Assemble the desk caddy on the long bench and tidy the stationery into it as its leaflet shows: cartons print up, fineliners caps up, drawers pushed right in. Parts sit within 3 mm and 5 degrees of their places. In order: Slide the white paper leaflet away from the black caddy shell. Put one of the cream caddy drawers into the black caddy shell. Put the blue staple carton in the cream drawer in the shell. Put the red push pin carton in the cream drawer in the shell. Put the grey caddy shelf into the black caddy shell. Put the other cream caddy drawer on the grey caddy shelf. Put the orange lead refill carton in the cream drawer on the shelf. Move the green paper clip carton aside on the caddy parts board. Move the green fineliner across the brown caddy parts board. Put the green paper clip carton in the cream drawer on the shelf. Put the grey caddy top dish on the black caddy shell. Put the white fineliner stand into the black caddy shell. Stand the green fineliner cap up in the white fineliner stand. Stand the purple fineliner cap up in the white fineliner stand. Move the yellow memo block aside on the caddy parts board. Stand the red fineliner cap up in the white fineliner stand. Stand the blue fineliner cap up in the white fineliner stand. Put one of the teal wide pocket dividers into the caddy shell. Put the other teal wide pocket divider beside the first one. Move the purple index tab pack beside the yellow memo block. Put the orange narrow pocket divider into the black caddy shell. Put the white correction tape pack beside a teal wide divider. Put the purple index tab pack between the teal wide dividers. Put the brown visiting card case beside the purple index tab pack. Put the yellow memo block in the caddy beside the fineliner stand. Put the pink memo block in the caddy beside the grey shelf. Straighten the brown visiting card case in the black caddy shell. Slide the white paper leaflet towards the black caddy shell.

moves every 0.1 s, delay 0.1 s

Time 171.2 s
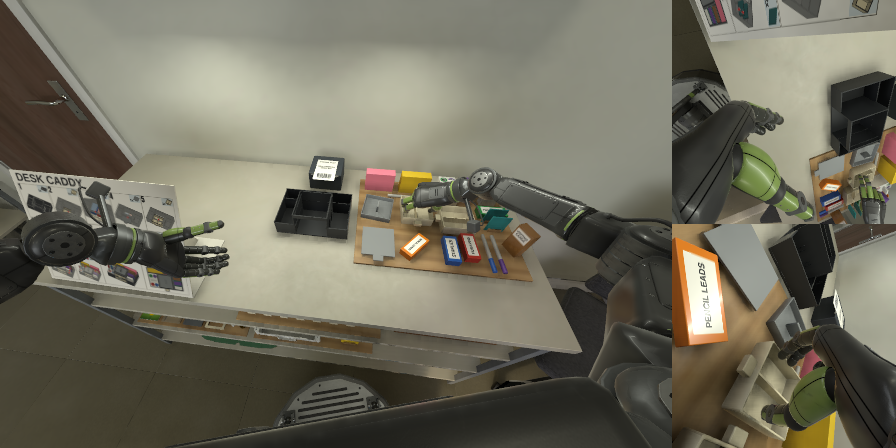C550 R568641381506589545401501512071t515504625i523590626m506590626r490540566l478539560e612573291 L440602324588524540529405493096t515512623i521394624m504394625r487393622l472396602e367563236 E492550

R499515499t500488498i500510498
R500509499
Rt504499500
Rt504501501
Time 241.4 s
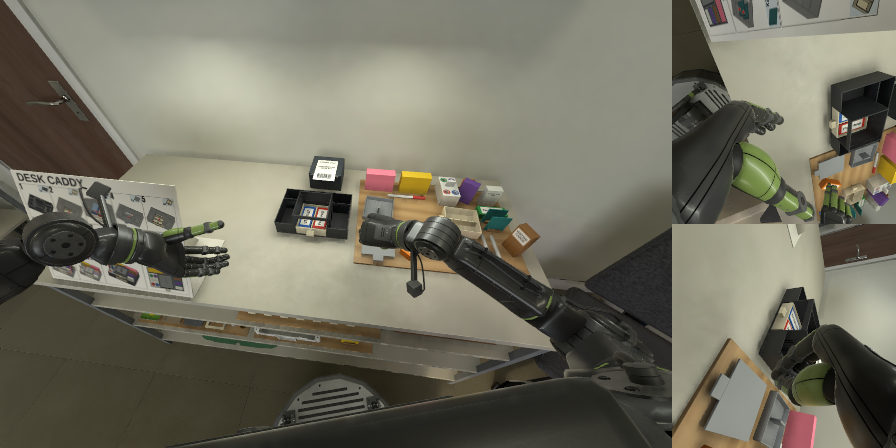C550 R528631343511580559402500519000t515549622i522553625m505549624r490543556l478542551e607604270 L440603324588524540529405493096t515512623i521394624m504394625r487393622l472396602e367563237 E492550

R505514494502496499500
hold
R500500499500500500500
R500499499
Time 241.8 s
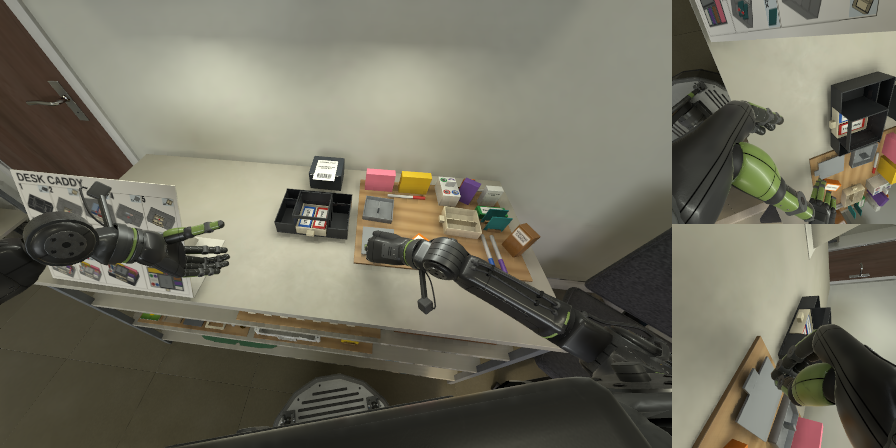C550 R530638340508577563401501512000t515549622i522553625m505549624r490543556l478542551e611602265 L440603325588524540529405493096t515512623i521394624m504394625r487393622l472396602e368563237 E492550

hold
Rt504525486i498482492m500490494
Rt503518491i499491497m500489493
R501499499t501496501i501514503m501485480r500499501
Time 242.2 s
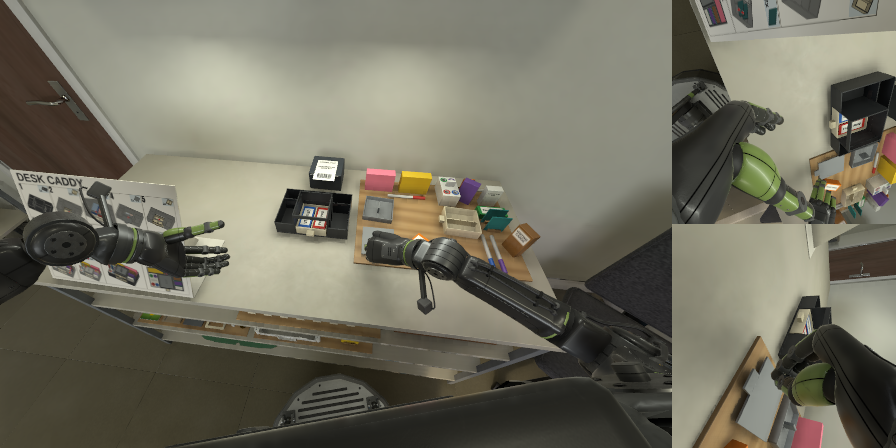C550 R530638340509577563401501513000t514549622i521553625m504549624r490543556l478542551e611603265 L440603324588524540529405493096t515512623i521394624m504394625r487393622l472396602e368563237 E492550

Rt500471506i500535503m504487467r500498503l501499502
Rt500449504i496542500m502494459r500499505l501499503
Rt497454502i494536496m501505470r500498508l500498504
Rt500470497i495521495r500499506l501498506
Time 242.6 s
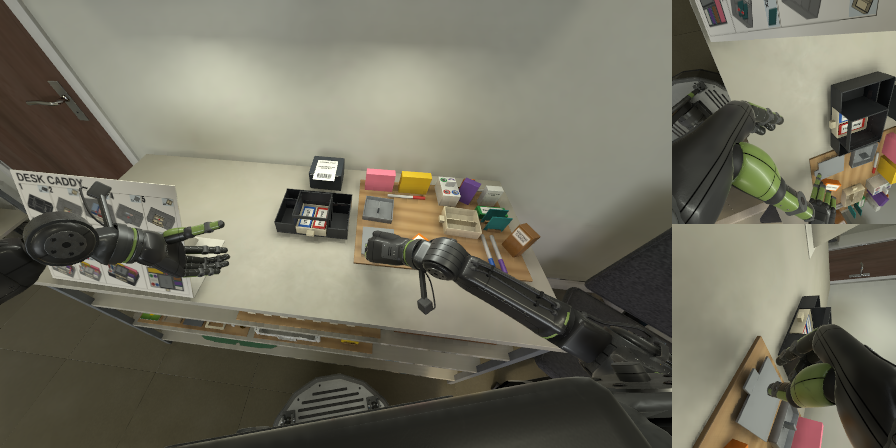C550 R530638340509577563401501513021t516525628i521584629m506536592r490541559l479541553e611602265 L440603324588524540529405493096t515512623i521394624m504394625r487393622l472396602e368563237 E492550

Rt500481496r500499505l500499505
Rm500502497
Rm500501497
Rt500503501i499498501
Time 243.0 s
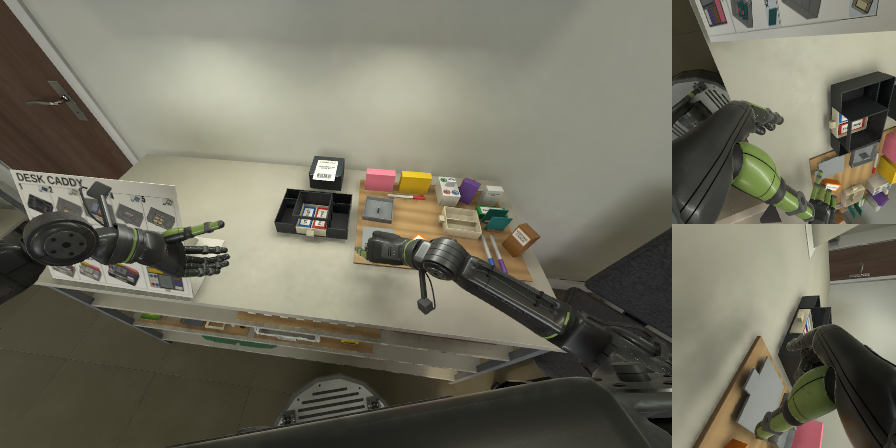C550 R530638340509577563401501513068t515491624i516605624m506543577r490540566l479539559e611602265 L440603324588524540529405493096t515512623i521394624m504394625r487393622l472396602e368563237 E492550

Rt500515501i499489501
Ri499489501
Rt500510500i500487501
Rt500509499i500488500
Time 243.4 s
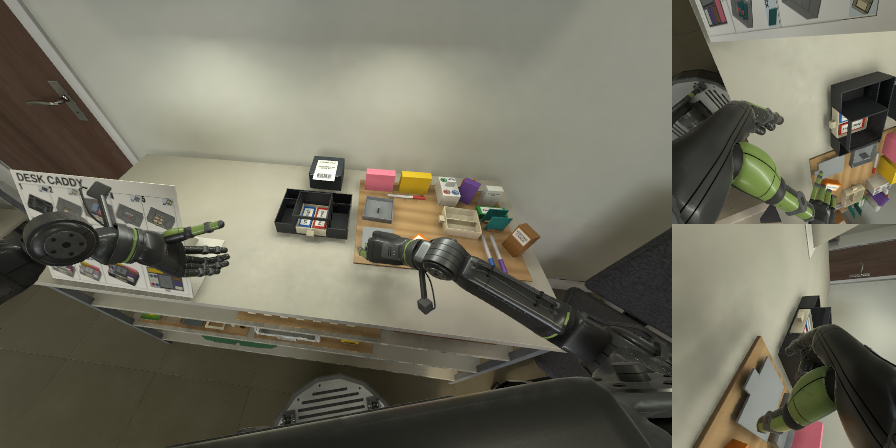C550 R530638340509577563401501513051t515503625i515594625m506543574r490540566l478539559e611602265 L440603324588524540529405493096t515512623i521394624m504394625r487393622l472396602e368563237 E492550

Rt500511500i500488500
Rt500513500i500490500
Rt500502500i500498500
Rt501511499i501489499m500500498r500500498l501500499
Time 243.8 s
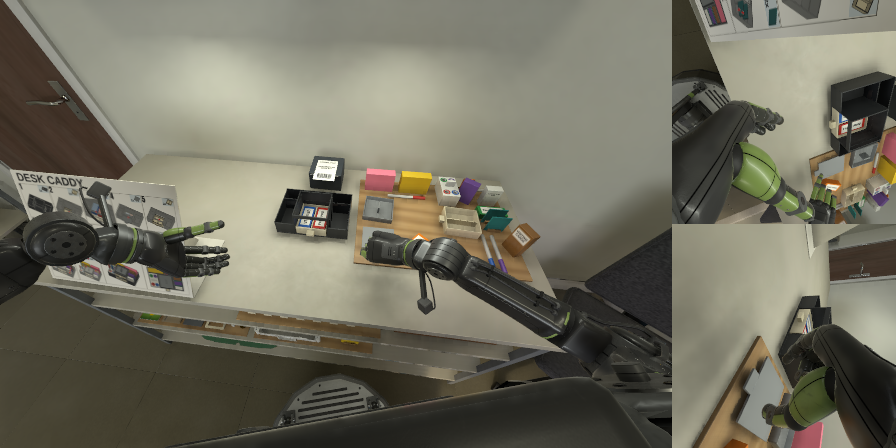C550 R530638340509577563401501513034t515513625i515581625m506543574r490540566l478539559e611602265 L440603324588524540529405493096t515512623i521394624m504394625r487393622l472396602e368563237 E492550

Rt500502500i500495500m499500500r500501500l500500501
Rt500503500
Rt500507499i500492499m500501500r500500501l500499500
Rt500501500i500500499m500501500l501500500
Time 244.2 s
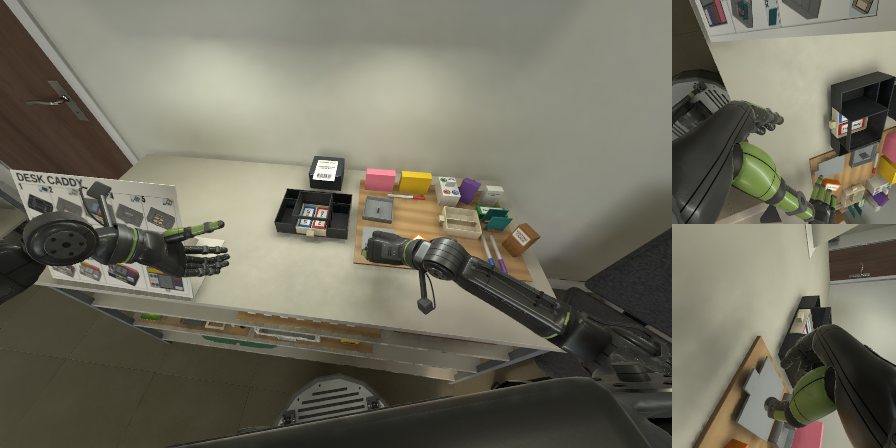C550 R530638340509577563401501513025t515519624i515575625m506543574r490541566l478539560e611602265 L440603324588524540529405493096t515512623i521394624m504394625r487393622l472396602e368563237 E492550

Rt500499500i500501500
Rm500500501
R502501500
R505503500
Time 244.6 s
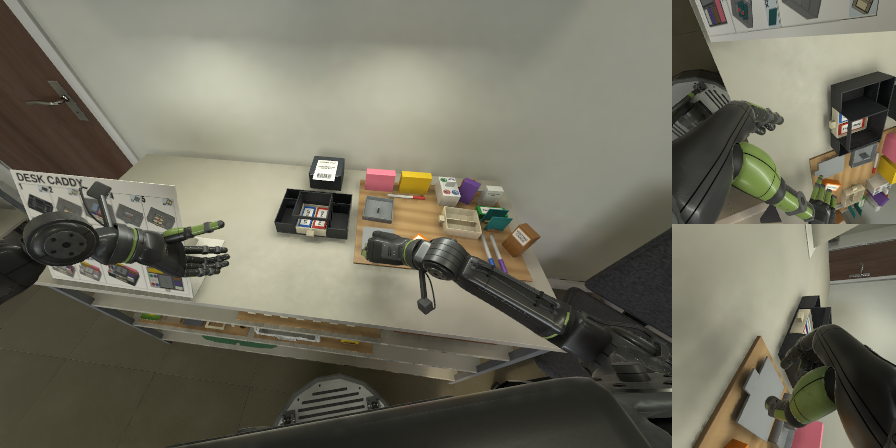C550 R530638340509577563401501513025t515520624i515574625m506544574r490540566l479539559e611602265 L440603324588524540529405493096t515512623i521394624m504394625r487393622l472396602e368563237 E492550

R505509500499500501500
R503516499
R501519498500500500500
R501518499
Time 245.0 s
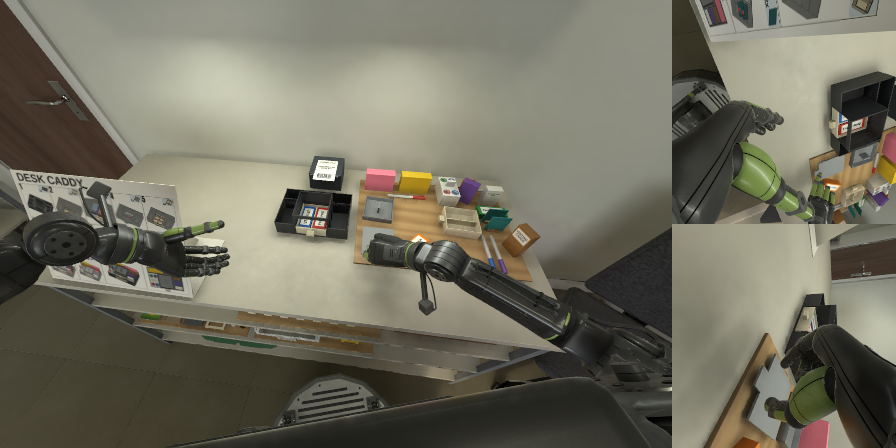C550 R532643340508578562401500513025t515519624i515575625m506544574r490540566l479539559e611602264 L440603324588524540529405493096t515512623i521394624m504394625r487393622l472396602e367563237 E492550

R500511499
R500504499
hold
R501499499
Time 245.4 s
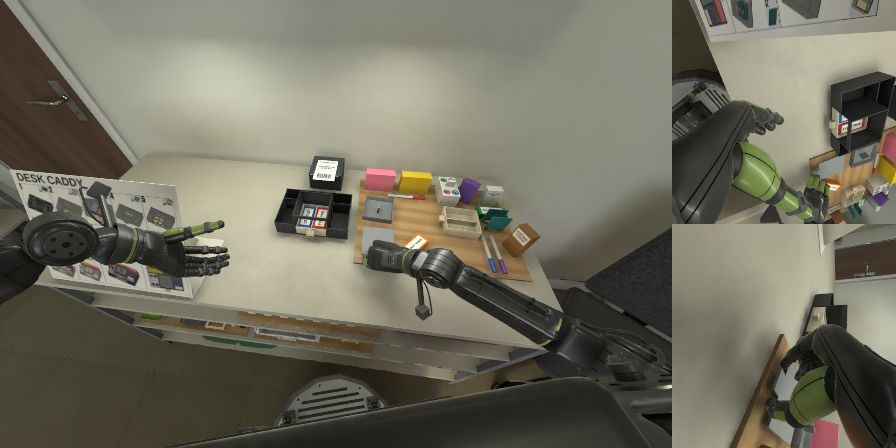C550 R532648340508578562401500513025t515519624i515575625m506544574r490540566l479539559e610604262 L440603324588524540529405493096t515512623i521394624m504394625r487393622l472396602e368563237 E492550

Rt500503500i500498500
Rt500506500i500495500
hold
Rt500505500i500495500
Rt500504500i500495500
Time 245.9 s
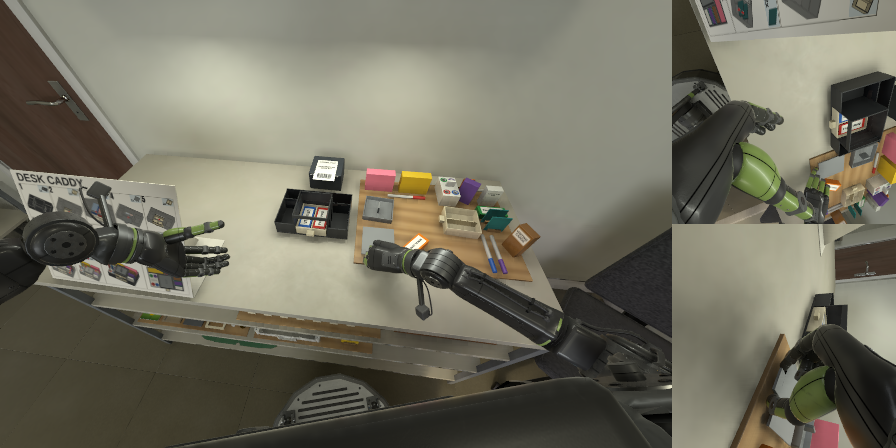C550 R532648340508578562401500513019t515524624i515571625m506544574r490540566l479539559e610604262 L440603324588524540529405493096t515512623i521394624m504394625r487393622l472396602e367563237 E492550

Rt500504500i500495500
Rt500501500i500498500
Rt501515496i502485496m500500498r500500498l500500499
Rt503528490i504472489m500500497r500500497l500500497
Rt504535485i506466484m500500497
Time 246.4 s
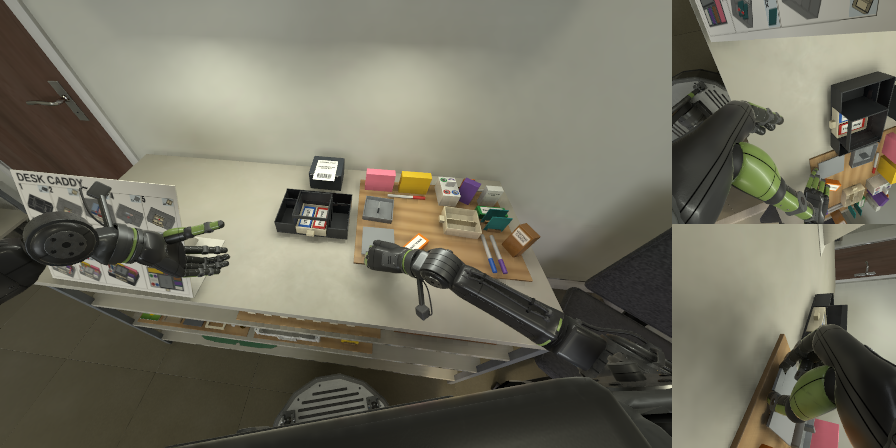C550 R532648340508578562401500513014t515527624i515568626m506544574r490540566l479539559e610604262 L440603324588524540529405493096t515512623i521394624m504394625r487393622l472396602e368563237 E492550

Ri506467485m500500497r500500497l501500497
Rt504535485i507466484m500500497r500500497
R500495499m500500497r500500497l500500498
R500489500m500500497r500500497l500500498
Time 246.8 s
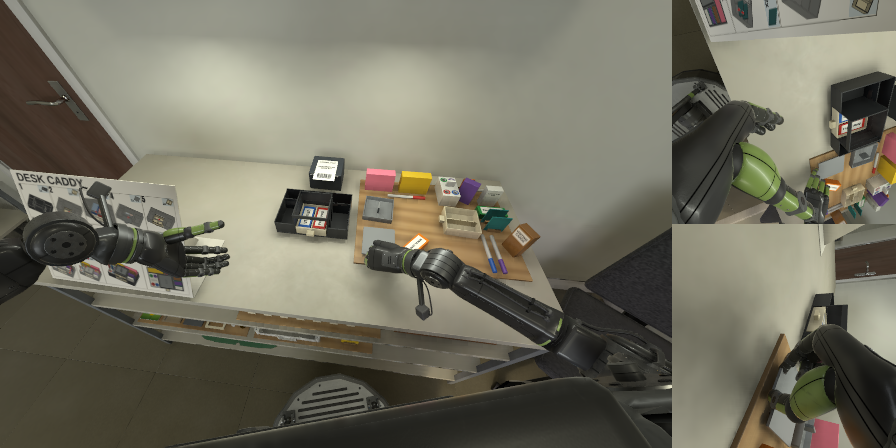C550 R532648340508578562401500513012t515528624i515566625m506544570r490540562l479539556e610604262 L440603324588524540529405493096t515512623i521394624m504394625r487393622l472396602e367563237 E492550

R501484500
R501481500m500500497r500501497l500501498
R501485500
R501493500t503535485m500500497l500501498
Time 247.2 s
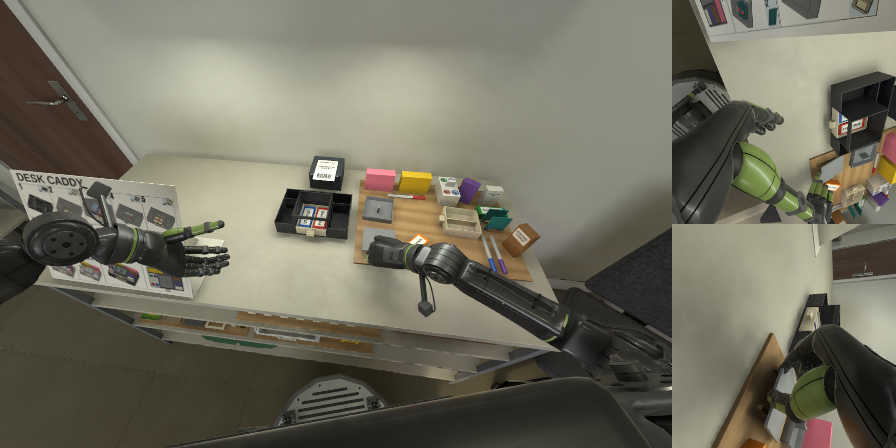C550 R532642341508578563401500513012t515528624i515566625m506544566r491540558l479540553e612602264 L440603324588524540529405493096t515512623i521394624m504394625r487393622l472396602e367563237 E492550

Rr499501498
hold
Rm500501499r499501499l500501499
hold
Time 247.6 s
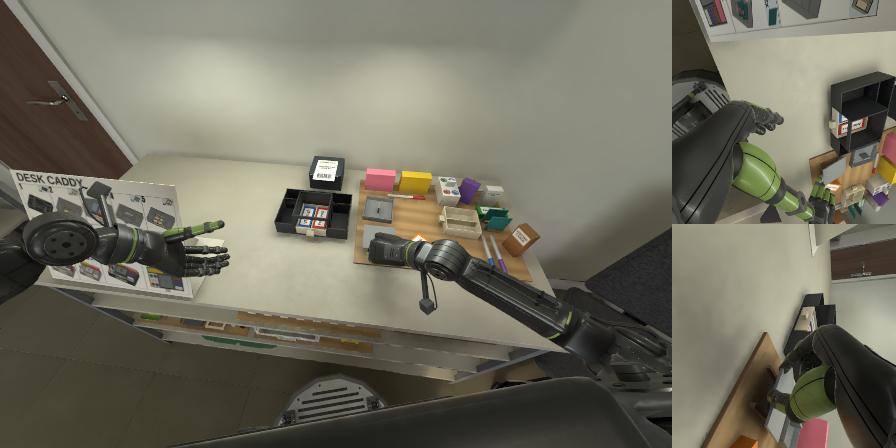C550 R532641341508578562401500513012t515528624i515566625m506544564r490541556l479541552e612602264 L440603324588524540529405493096t515512623i521394624m504394625r487393622l472396602e367563237 E492550

R500493500
R501475502r500502499
R502456505
R501444507
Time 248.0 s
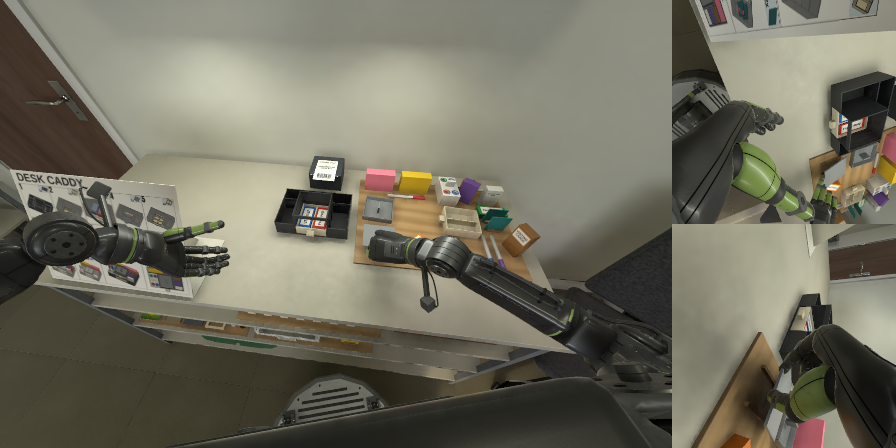C550 R532634342508578562401500513013t515528624i515566625m506545563r490543556l478542551e613598268 L440603324588524540529405493096t515512623i521394624m504394625r487393622l472396602e367563237 E492550

R494441506
R475451500498499498500
R456466492497499497500
R443484486497499496500
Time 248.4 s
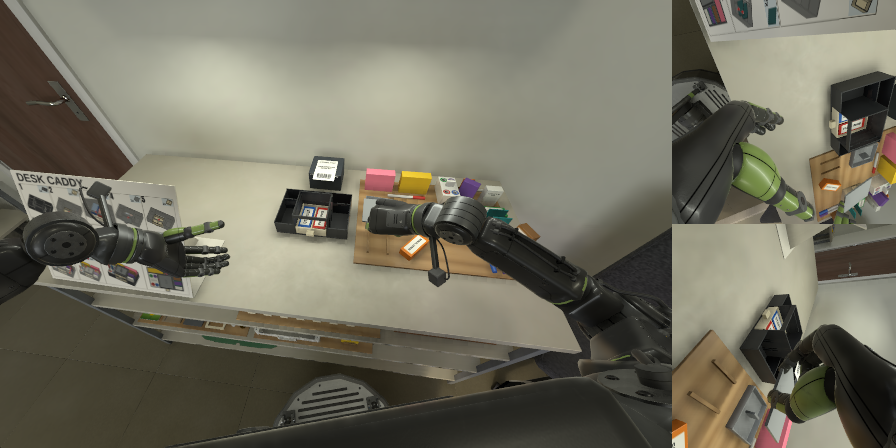C550 R527613343509578562401501512013t515528624i515566625m506545563r490543555l478542551e609596278 L440603325588524540529405493096t515512623i521394624m504394625r487393622l472396602e367563237 E492550

R437496481499499495500
R438500476502499495500
R440499472506499495500
R441498471511500496500
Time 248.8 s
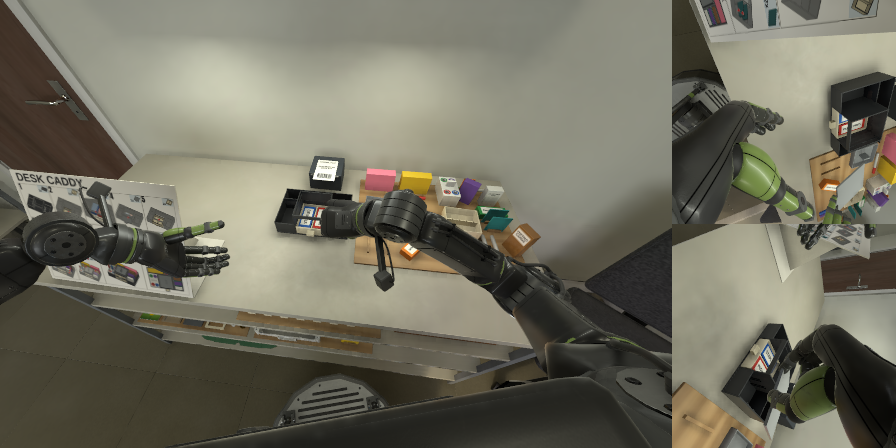C550 R502610336513579560401509510013t515528624i515566625m506545563r490543555l478542551e584603294 L440603324588524540529405493096t515512623i521394624m504394625r487393622l472396602e368563236 E492550

R446505474513501497500
R461527482511501498500
R478546492507500499500
R493553502503499498500
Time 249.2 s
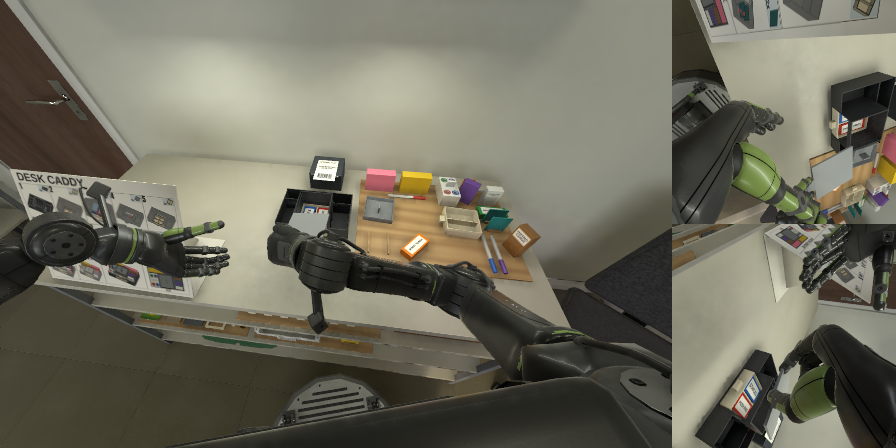C550 R479615326518567572402513514013t515528624i515566625m506545563r490543555l478542551e562609296 L440603324588524540529405493096t515512623i521394624m504394625r487393622l472396602e368563236 E492550

R501550510501499495500
R504537517499499492500
R504521518499500492500
R503509510
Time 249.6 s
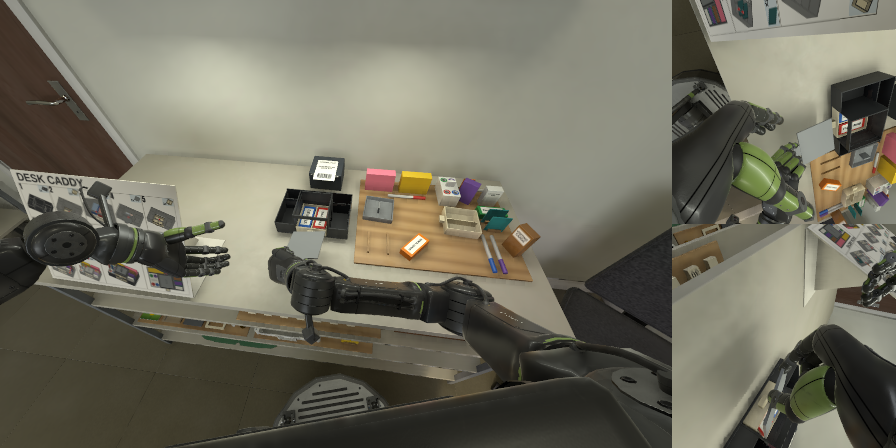C550 R477635330523564574403520513013t515528624i515566625m506545563r490543555l478542551e562613292 L440603324588524540529405493096t515512623i521394624m504394625r487393622l472396602e368563237 E492550

hold
hold
hold
R502499502507498500500
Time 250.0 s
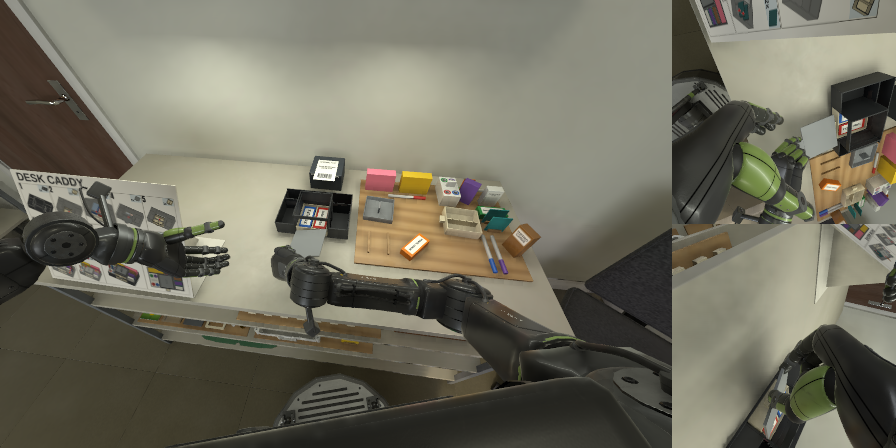C550 R477637333526563573404524513013t515528624i515566625m506545563r490543555l478542551e562613292 L440603324588524540529405493096t515512623i521394624m504394625r487393622l472396602e368563236 E492550

R501500503513496499500
R501500501509497499500
hold
R501499499501500500500
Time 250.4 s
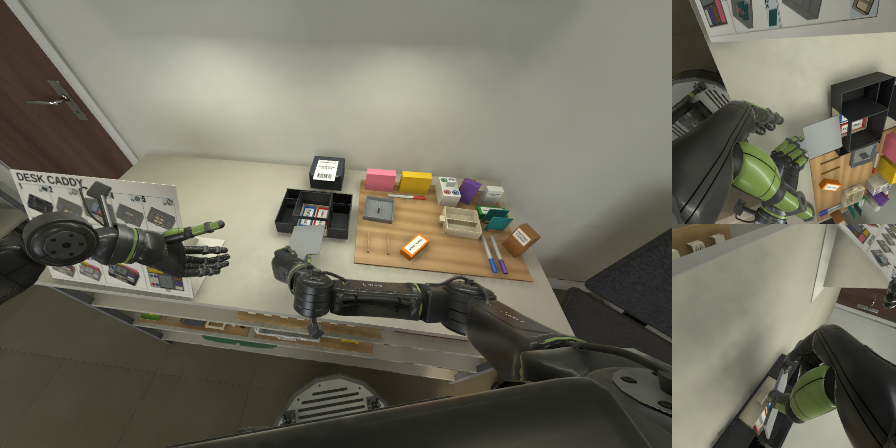C550 R478637334523553581404523512013t515528624i515566625m506545563r490543555l478542551e564613291 L440603324588524540529405493096t515512623i521394624m504394625r487393622l472396602e368563236 E492550

R501499499
hold
hold
R502499502
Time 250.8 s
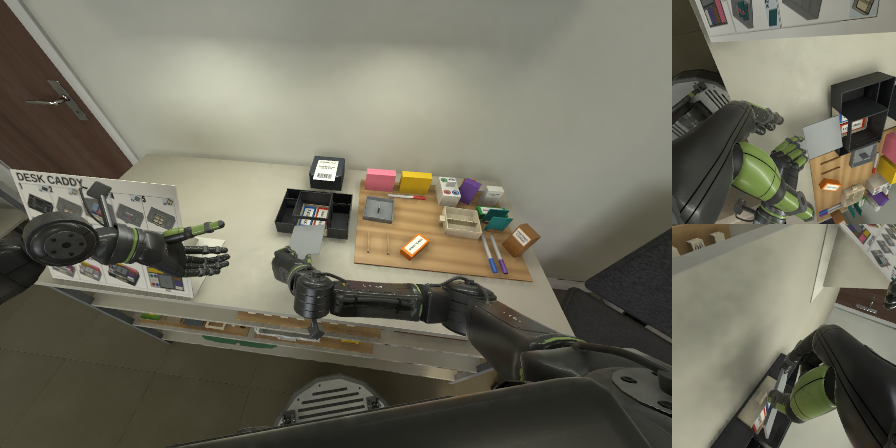C550 R478637334523553582404523512013t515528624i515566625m506545563r490543555l478542551e564613291 L440603324588524540529405493096t515512623i521394624m504394625r487393622l472396602e368563237 E492550

R502499505501500500500
R502499507
R502499507
R502498507
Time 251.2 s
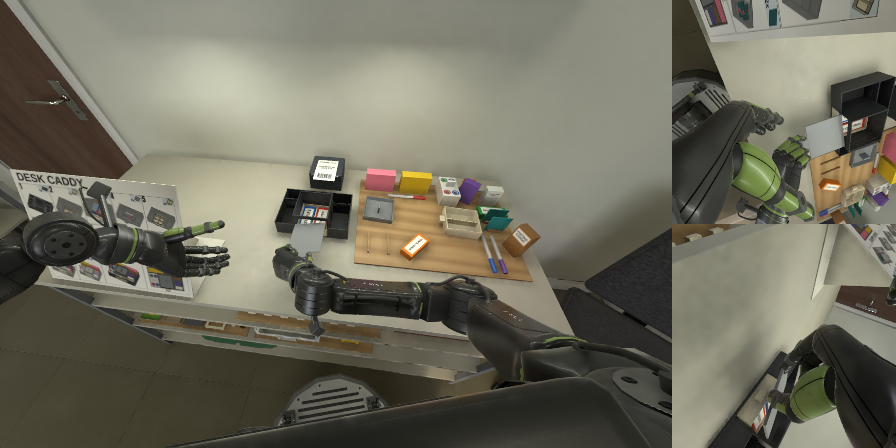C550 R478637336523552582404523513013t515528624i515566625m506545563r490543555l478542551e564613292 L440603324588524540529405493096t515512623i521394624m504394625r487393622l472396602e368563237 E492550

R502498506
R502499503
hold
hold
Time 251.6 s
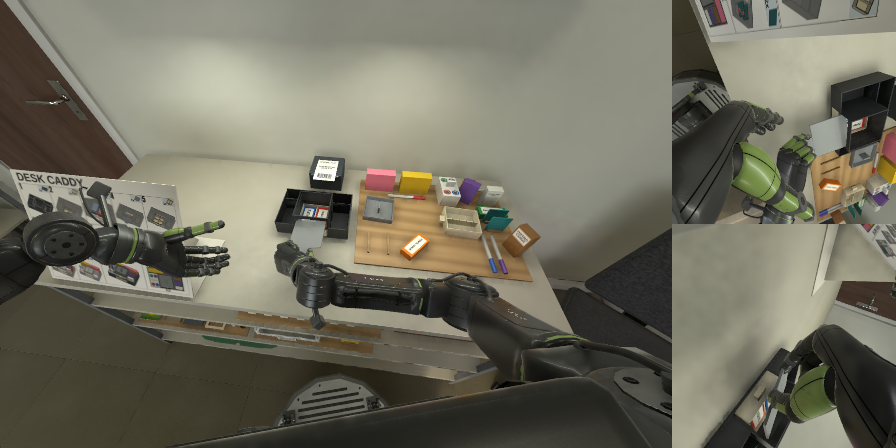C550 R478637339523552582404523513013t515528624i515566625m506545563r490543555l478542551e565612292 L440603324588524540529405493096t515512623i521394624m504394625r487393622l472396602e368563236 E492550

hold
R502499507501500503500
R503500516502500505500
R504502519502500505500
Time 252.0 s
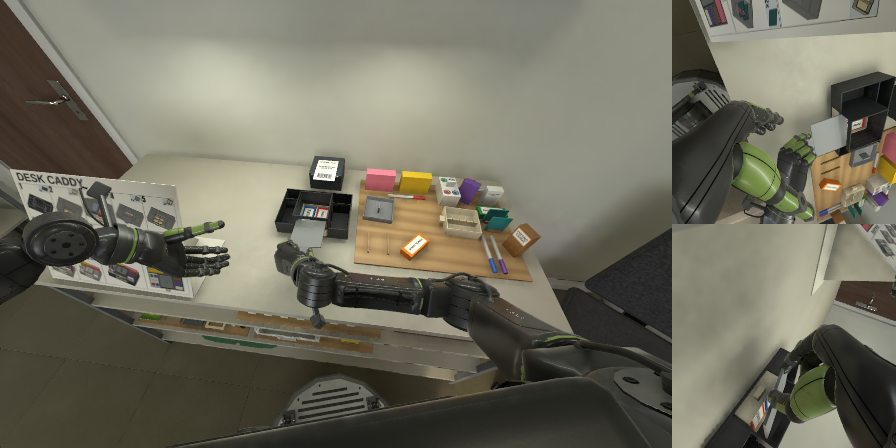C550 R478637340522552582403522513013t515528624i515566625m506545563r490543555l478542551e565612293 L440603324588524540529405493096t515512623i521394624m504394625r487393622l472396602e368563237 E492550

R504502518501500506500
R505502517501500508500
R505502516502500510500
R505503517502500509500
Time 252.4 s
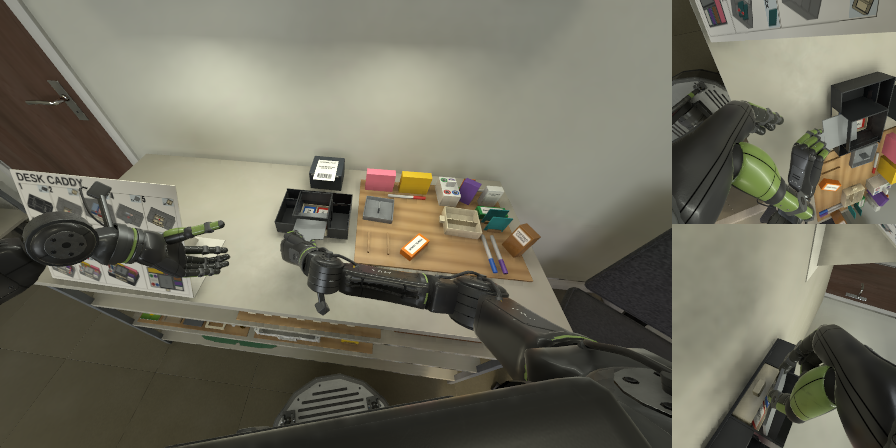C550 R480639348518553583402512513013t515528624i515566625m506545563r490543555l478542551e569611292 L440603324588524540529405493096t515512623i521394624m504394625r487393622l472396602e368563236 E492550

R505502517501500508500t502535485
R504503517501500505500
R503505515
R502502509
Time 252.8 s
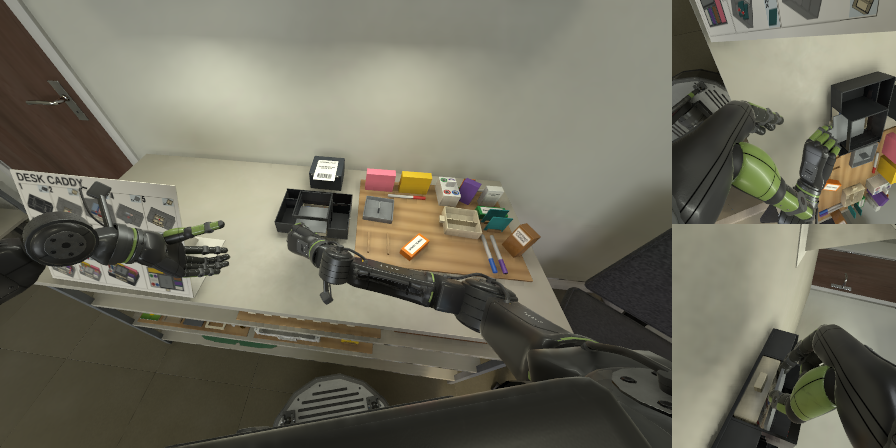C550 R481641356512553584401501514012t514528624i515566625m506545563r490543555l478542551e571611291 L440603324588524540529405493096t515512623i521394624m504394625r487393622l472396602e368563236 E492550

hold
hold
hold
R502499501500500503500
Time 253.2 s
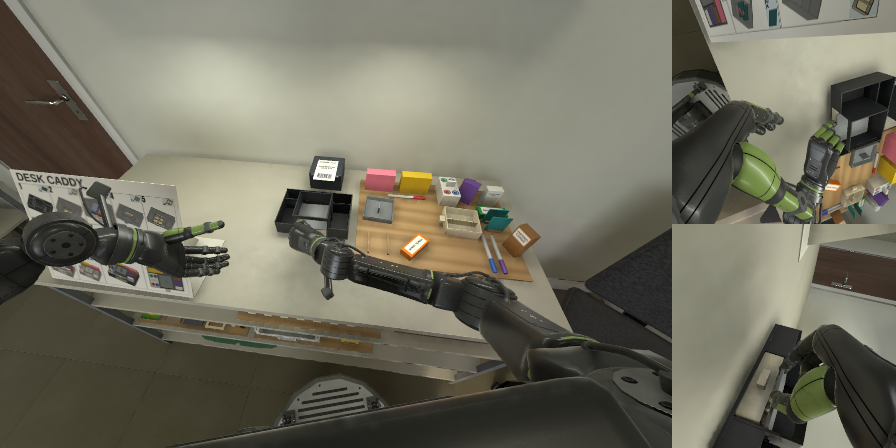C550 R481641359512553584401501514012t513528624i515566625m506545563r490543555l478542551e571611292 L440603324588524540529405493096t515512623i521394624m504394625r487393622l472396602e368563236 E492550

R503500503500500505500
R503500505
R502500505
hold
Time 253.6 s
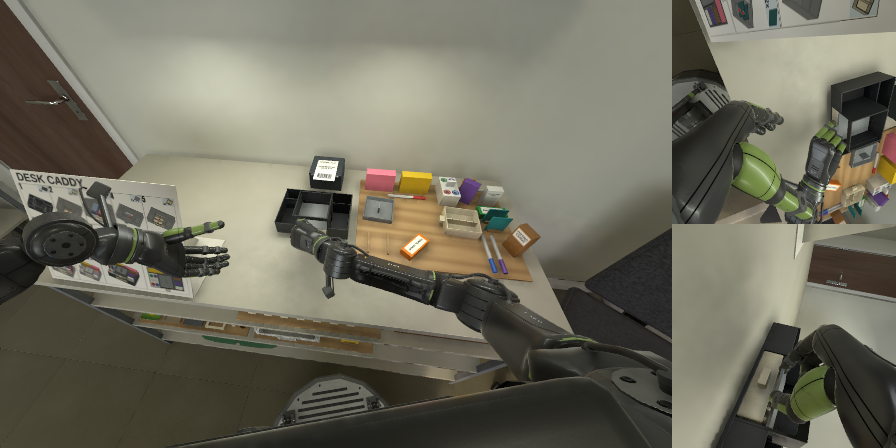C550 R482642360510553584401496514012t513528624i515566625m506545563r490543555l478542551e572611291 L440603324588524540529405493096t515512623i521394624m504394625r487393622l472396602e368563236 E492550

R501499501t505535485
hold
hold
Rt504527490i505473490
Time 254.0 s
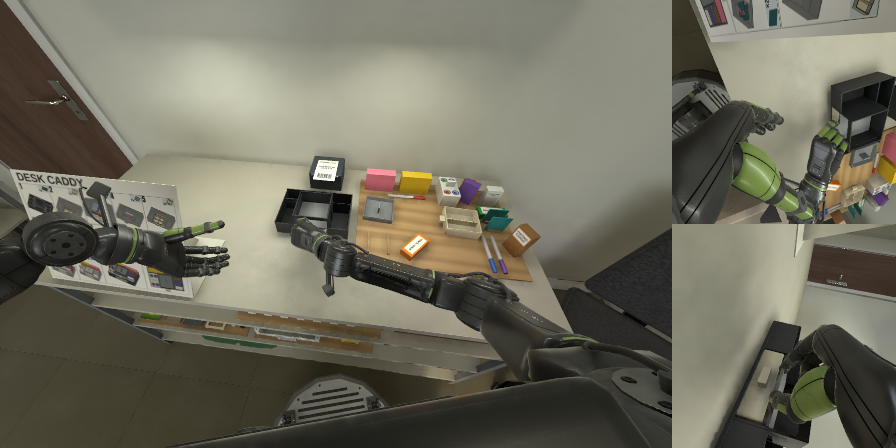C550 R482642361510553584401496514012t513528624i515566625m506545563r490543555l478542551e572611292 L440603324588524540529405493096t515512623i521394624m504394625r487393622l472396602e368563236 E492550

Rt501510498i502491498
Rt499499500i499501500
Rt499497500i499503500
Rt499495500i499504500
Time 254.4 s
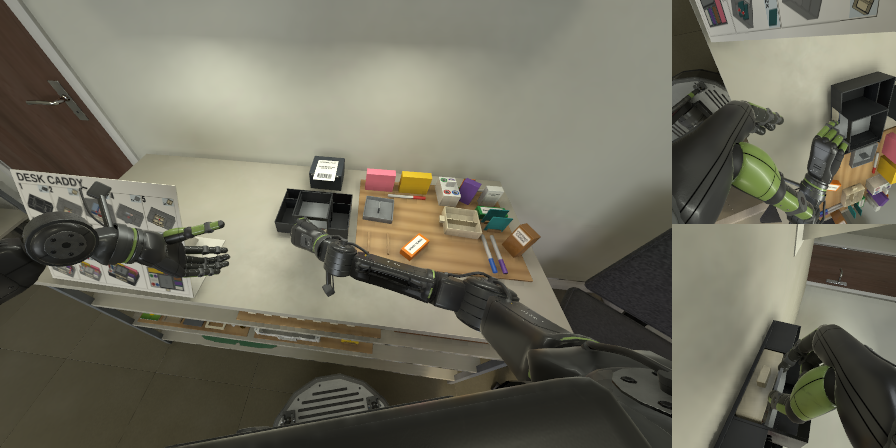C550 R482642361510553584401496514014t514527624i516568625m506545563r490543555l478542551e572611292 L440603324588524540529405493096t515512623i521394624m504394625r487393622l472396602e368563236 E492550

Rt500493500i499505500m500499505r500498504l500498504
Rt501493500i499504500m500498507l500499503
Ri500501500m500498508r500498507l501498506
R501498498t501497500m500500506r500500504l501499504
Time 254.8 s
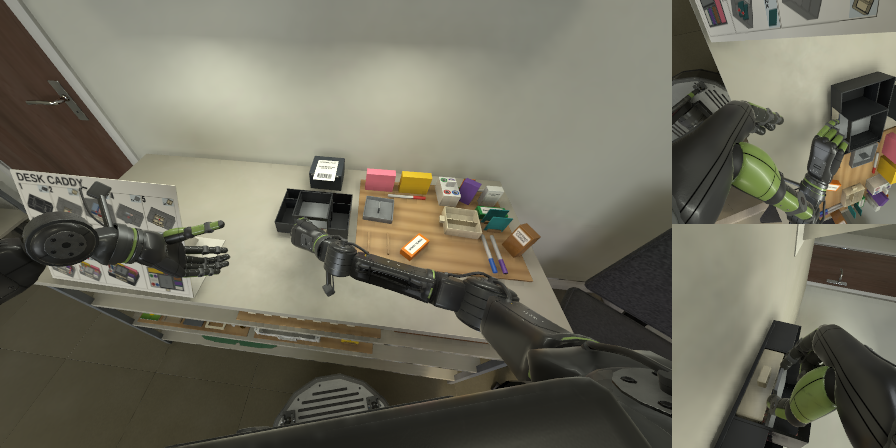C550 R482642361510553584401496514022t514521624i514573625m506544567r490542559l478540553e572611292 L440603324588524540529405493096t515512623i521394624m504394625r487393622l472396602e368563236 E492550

R500493493t501501500m500501504r500500502l500500503
R499488487t500502500i500499500r500500502l500500502
R499484483r500500502e503498502
R498484483m500500501
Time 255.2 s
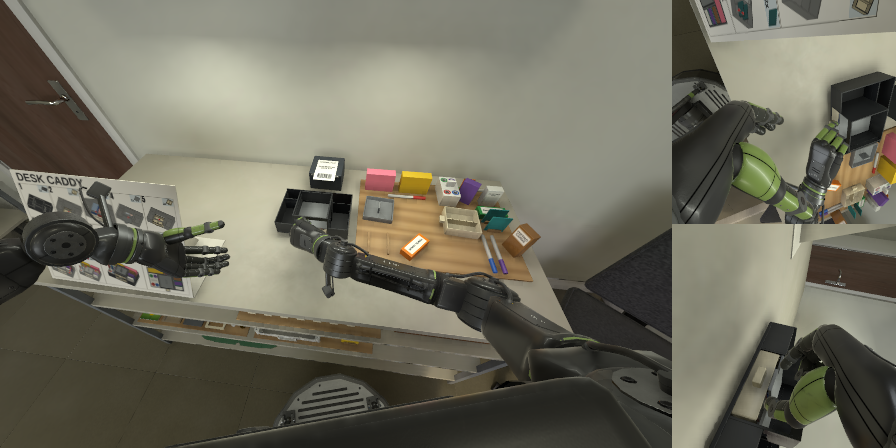C550 R481638358510553584401496514023t515520624i515573626m506544573r490541563l478539558e573611291 L440603324588524540529405493096t515512623i521394624m504394625r487393622l472396602e368563236 E492550

R499489489t500501500r500500502l501500501
hold
Rr500499501
Rr500499501
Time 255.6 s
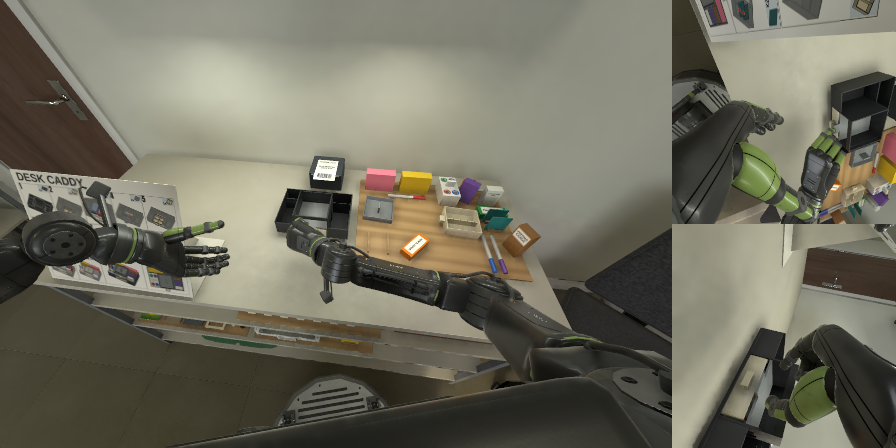C550 R481635354510553584401496514022t515521624i515573626m506543574r490541565l479539559e573611292 L440603324588524540529405493096t515512623i521394624m504394625r487393622l472396602e368563236 E492550

hold
Rt500497501i501505501m499500504
Rt500487502i502514502m499505523
Rt500475501i505524501m498528544
Rt500473498i506523498m499552544
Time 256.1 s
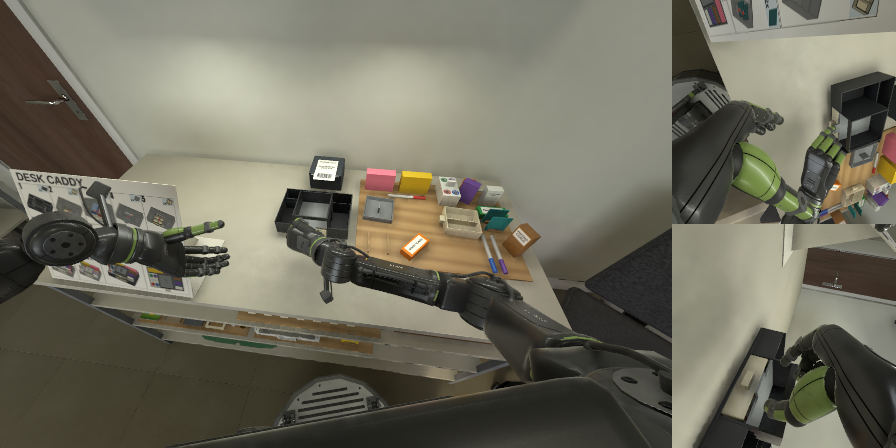C550 R481635354510553584401496514045t515508626i517587628m505549599r490540566l479539559e573611292 L440603324588524540529405493096t515512623i521394624m504394625r487393622l472396602e368563236 E492550

Rt500479497i506518497m500551527
Ri504509497m503534506
Rm502518500
hold
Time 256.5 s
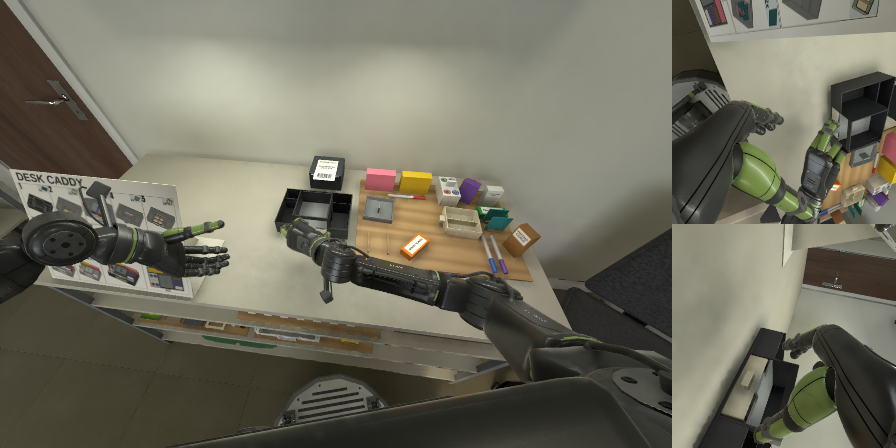C550 R481635354510553584401496514096t515489623i523602625m506600625r490540566l479539559e573611292 L440603324588524540529405493096t515512623i521394624m504394625r487393622l472396602e368563236 E492550

hold
Rm500501500
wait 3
R503499499500501500500t500502501i501501500m500499500
R516500497499506502500t500518502i501491500m500488500
R531501494498513503500t500517502
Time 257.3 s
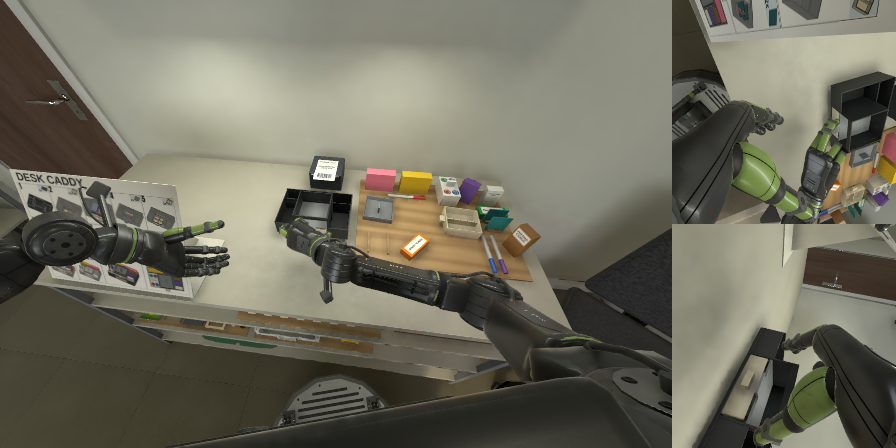C550 R481635354510553584401496514096t515488623i523602626m506606625r490540566l479539559e573611292 L440603324588524540529405493096t515512623i521394624m504394625r487393622l472396602e368563236 E492550

R544501493498519504500i500491499m500488500
R551500494498523505500t500508499i500491499m500488500
R557499495497525505500t500510500i500489500m500488500e518506479
R561498497496526505500t500512500i500488500m500488500e520502482
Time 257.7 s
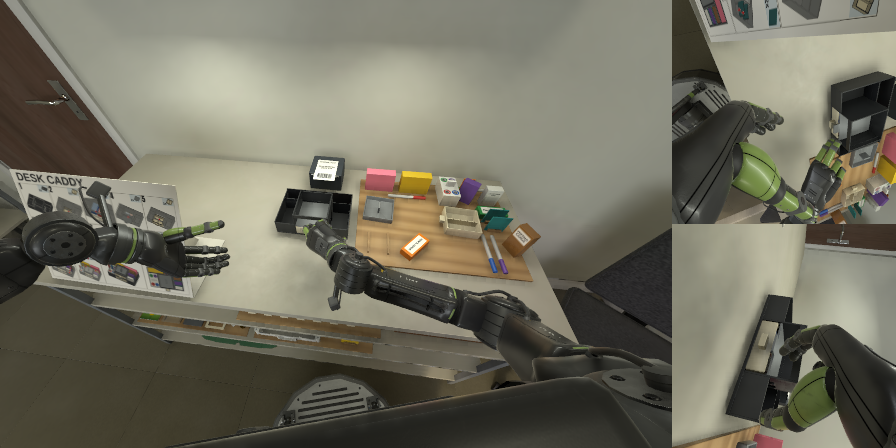C550 R502636351531558575411490544066t515507625i524587625m506588625r490540566l479539559e582615280 L440602324588524540529405493096t515512623i521394624m504394625r487393622l472396602e368563236 E492550

R562497500496526506500t500511500i500488500m500488500e520500484
R561497503495526507500t500509500i500488500m500488500
R562497508495526507500t500509500i500488500m500488500
R562497514495525507500t500510500i500489500m500488500
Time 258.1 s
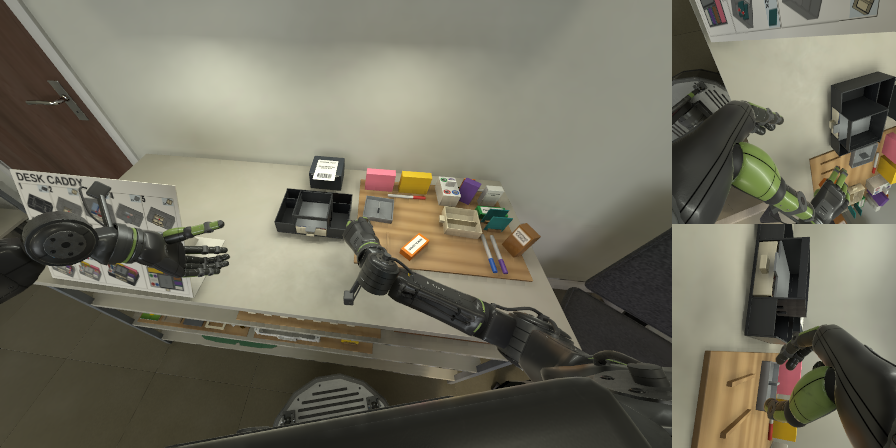C550 R526635351548566558432487572041t515519625i524574625m506575626r490540566l479539559e589615275 L440603324588524540529405493096t515512623i521394624m504394625r487393622l472396602e368563237 E492550

R562497516495524507500t500509500i500494500m500494500
R562498516494524507500t500505500i500497500m500496500e515490501
R561499520494523508500t500503499i500497499m500498499e512489505
R559499524495522508500t501509497i499495498m500494498r500500498l500500499e508490508
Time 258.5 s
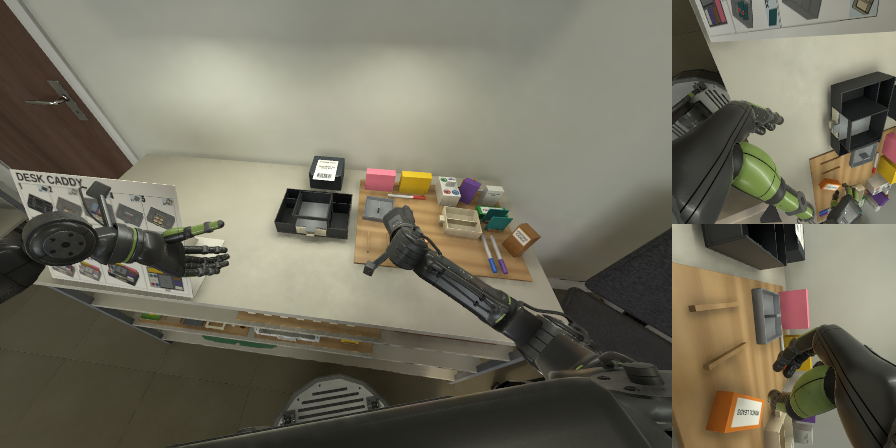C550 R554635356557576532464488593021t515529625i524564626m506565626r490540566l479539559e596612273 L440603324588524540529405493096t515512623i521394624m504394625r487393622l472396602e368563237 E492550

R558501526495521508500t500501500i499500500m500499500r500501500l500500501e504491511
R559501528495521508500i500502501r500500501e502490514
R554502526495519508500r500500501l500500501e499490516
R546501523496517507500e496490517
